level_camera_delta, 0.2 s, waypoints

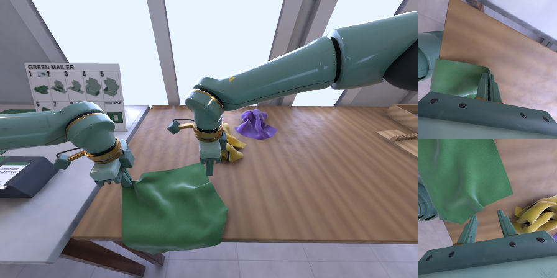R -1 342 264, 0 100 0, -9 0 100, 44. L -245 378 229, 0 100 0, -18 0 98, 2. Base. Head 0 42. Camera 433, 0 67 74, 100 0 0

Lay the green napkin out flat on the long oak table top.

R500500500499501500500 L525500499500499500498 B501523500 E501500
